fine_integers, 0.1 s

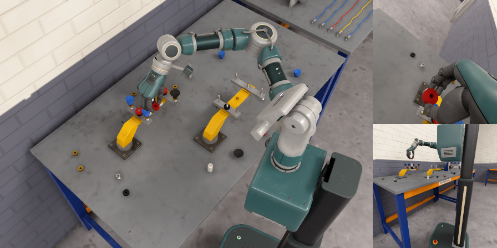R 541 -116 1098, 1 0 -100, 24 97 1, 21, tips 15 28 124, 23 66 125, 6 63 124, -10 43 57, -22 41 51. Base. Camera 48 569 2155, 27 -51 -82, -89 -45 -2
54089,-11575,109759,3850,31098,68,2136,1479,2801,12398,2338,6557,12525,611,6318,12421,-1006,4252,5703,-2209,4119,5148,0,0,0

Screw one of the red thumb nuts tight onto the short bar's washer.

52937,-12621,109777,3356,31247,2,686,1578,3512,12258,2271,6040,12393,609,6237,12411,-1020,4253,5722,-2161,4132,5195,9,0,2
